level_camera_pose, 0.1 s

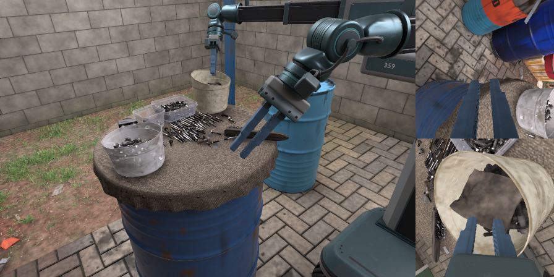R 9 281 1046, -10 86 -50, 17 51 85, 20. L 50 256 406, -64 76 -13, -77 -61 19, 13. Camera 439, -2 50 87, 100 5 0
R502570512490586450517551585020 L513564352436576487423439519013

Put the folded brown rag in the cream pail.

R502569512489585448516553583020
